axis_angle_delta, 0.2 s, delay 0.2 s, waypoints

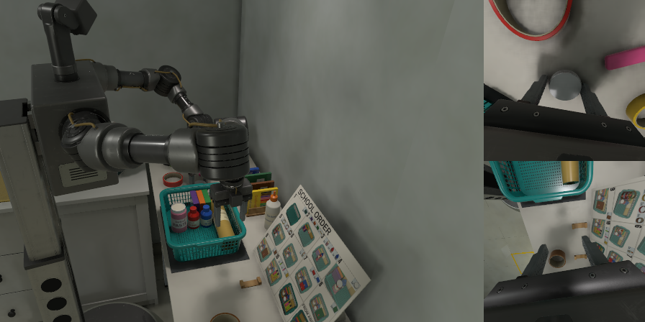R 408 -352 1101, 0 1 -100, 100 -4 0, 66. L 499 186 866, 0 0 -100, 93 36 0, 65. Base. Camera 37 -1157 1820, 38 77 -51, 91 -42 4

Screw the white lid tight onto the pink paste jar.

right position: 0.0 0.1 0.0
left position: 0.0 0.0 0.3; rotation: 0.71 -0.61 0.35 0.3; gripper: 4.7
base: 0.0 0.0 0.0
